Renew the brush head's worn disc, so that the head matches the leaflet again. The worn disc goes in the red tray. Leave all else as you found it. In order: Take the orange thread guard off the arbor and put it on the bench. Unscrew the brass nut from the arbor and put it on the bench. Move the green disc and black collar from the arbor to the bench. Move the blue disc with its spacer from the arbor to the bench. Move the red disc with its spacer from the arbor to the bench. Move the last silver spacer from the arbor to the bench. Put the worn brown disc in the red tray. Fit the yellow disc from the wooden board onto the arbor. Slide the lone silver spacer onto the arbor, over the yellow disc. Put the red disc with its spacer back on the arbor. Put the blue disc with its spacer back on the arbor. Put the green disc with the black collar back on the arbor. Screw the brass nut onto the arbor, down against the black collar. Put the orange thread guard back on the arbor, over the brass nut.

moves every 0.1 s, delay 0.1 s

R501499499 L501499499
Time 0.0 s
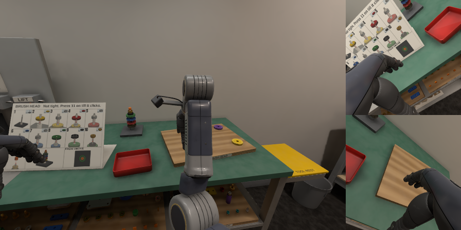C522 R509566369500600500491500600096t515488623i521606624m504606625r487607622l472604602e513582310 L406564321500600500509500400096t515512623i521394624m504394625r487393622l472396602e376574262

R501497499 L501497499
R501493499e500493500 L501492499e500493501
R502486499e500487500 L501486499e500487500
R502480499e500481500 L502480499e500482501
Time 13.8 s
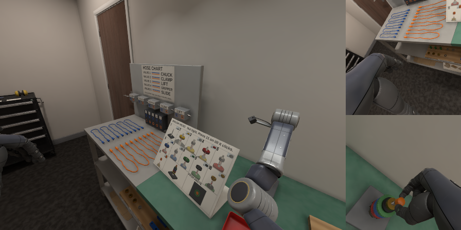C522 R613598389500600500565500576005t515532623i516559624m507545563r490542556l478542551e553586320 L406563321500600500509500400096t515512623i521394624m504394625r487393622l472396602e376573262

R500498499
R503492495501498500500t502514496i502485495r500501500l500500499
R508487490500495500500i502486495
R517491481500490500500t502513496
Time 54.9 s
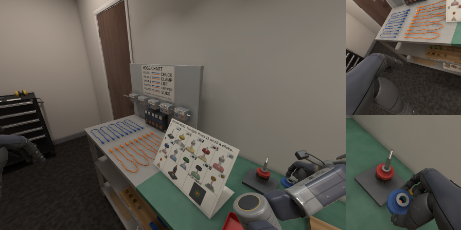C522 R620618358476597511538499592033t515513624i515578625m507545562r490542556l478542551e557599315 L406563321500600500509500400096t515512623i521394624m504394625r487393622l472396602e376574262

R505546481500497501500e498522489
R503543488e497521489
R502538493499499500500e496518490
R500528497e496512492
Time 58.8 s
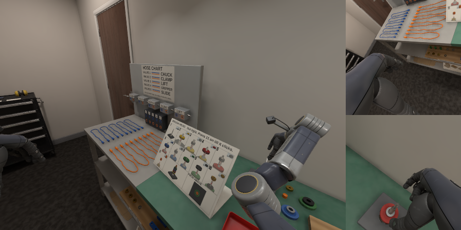C522 R613597389478597514553500585047t515505625i515589625m507544574r490540566l478540559e555582321 L406563321500600500509500400096t515512623i521394624m504394625r487393622l472396602e376573262

R501523499
R500535499e494518496
R500542499e493521494
R501542499e495522493
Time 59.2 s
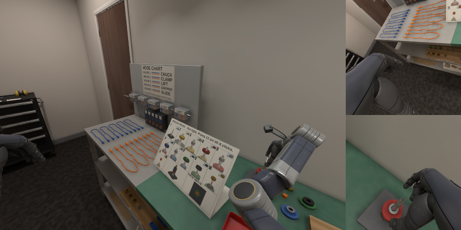C522 R613612390478596514553500585047t515505625i515589625m507544574r490540566l478540559e553590319 L406563321500600500509500400096t515512623i521394624m504394625r487393622l472396602e376574262

R501538499
R500528499
R500518499
R500508499
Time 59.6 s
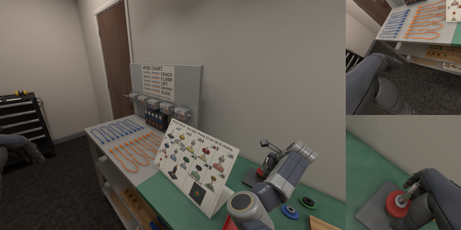C522 R613625390478596514553500585047t515505625i515589625m507544574r490540566l478540559e552596316 L406563321500600500509500400096t515512623i521394624m504394625r487393622l472396602e376573262

hold
R500499499
Rt500507500i500492500
Rt500511500i500489500
Rt500511500i500489500
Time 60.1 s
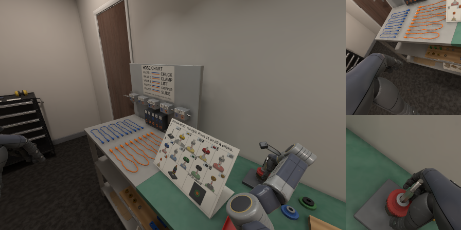C522 R613625390478597514553500585038t515510625i515582626m507544574r490540566l478540559e552597316 L406563321500600500509500400096t515512623i521394624m504394625r487393622l472396602e376573262

Rt500509500i500495500
Rt501502500i501495500
Rt501511499i501486498m500500498r500500498l501500499
Rt502519497i503478496m500500497r500500497l501500497
Rt501522496i502478495m500500497r500500497
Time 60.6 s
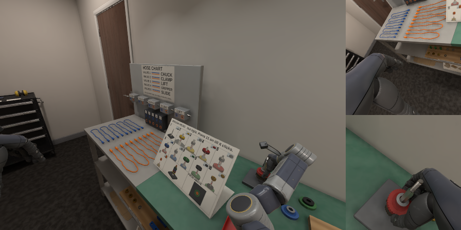C522 R613625390478597514553500585034t515512625i515579625m507544573r490540565l479540558e552597316 L406563321500600500509500400096t515512623i521394624m504394625r487393622l472396602e376573262

Rt501525495i502476495m500500497r500500497l501500498
Ri502476495m500500497r500500497l501501498
Rm500500497r500500497l500500498
Rm500500497r500500497l500500498
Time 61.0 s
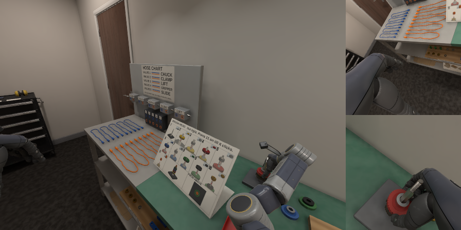C522 R613625390478597514553500585033t515513624i514578625m507544569r490540562l479540556e552597316 L406563321500600500509500400096t515512623i521394624m504394625r487393622l472396602e376573262

Rm500500497r500500497l500500498
R500495499
R500488499t502524496m500500497r500501498l500501498
R500478499
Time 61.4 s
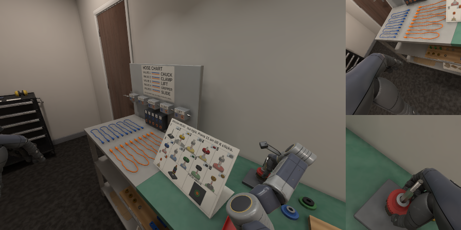C522 R613624390478597514553500585033t515513624i515578625m507544566r491540558l479540553e552596317 L406563321500600500509500400096t515512623i521394624m504394625r487393622l472396602e376573262

R501468498
R501462498m500501499r499501499l500501499
R500459499e503476507
R500462499
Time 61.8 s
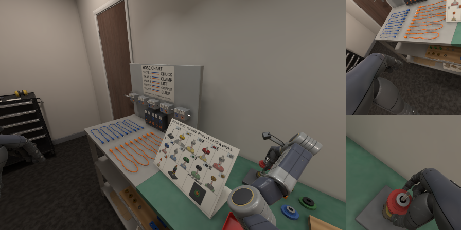C522 R613610389478597514553500585033t515513624i515578625m507545563r490541557l478542551e553588319 L406563321500600500509500400096t515512623i521394624m504394625r487393622l472396602e376573262

R500468498r500502499
R501479498
hold
hold
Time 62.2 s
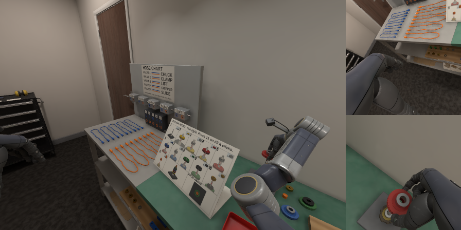C522 R613598389478597514553500585033t515513624i515578625m507545563r490543556l478542551e555582321 L406563321500600500509500400096t515512623i521394624m504394625r487393622l472396602e376574262

R500500500
hold
hold
R507495493
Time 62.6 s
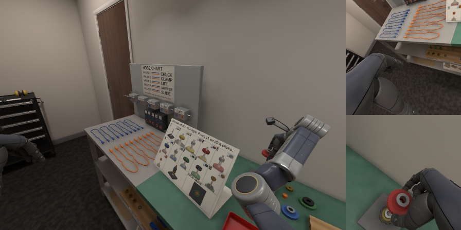C522 R613598390478597514553500585033t515513624i515578625m507545563r490543556l478542551e555582320 L406563321500600500509500400096t515512623i521394624m504394625r487393622l472396602e376574262

R516492486
R527498478500501500500
R537508471
R541515467
